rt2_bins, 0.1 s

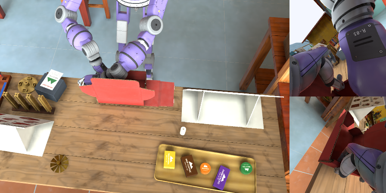R 522 -121 814, 28 -32 -91, 27 93 -24, 3, tips 14 34 123, 16 58 122, 6 45 64, -11 45 59. L 600 -171 870, 18 -37 -91, -6 92 -38, 29, tips 16 -16 107, 16 -76 107, 6 -44 74, -10 -40 66. Base. Camera 1316 214 2142, -48 -6 -88, -10 100 -2

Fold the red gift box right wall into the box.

0 128 128 128 125 129 129 255 128 128 128 128 128 128 128 128 128 128 128 128 128 128 128 128 128 128 168 128 128 128 128 128 128 128 128 128 128 128 128 128 128 128
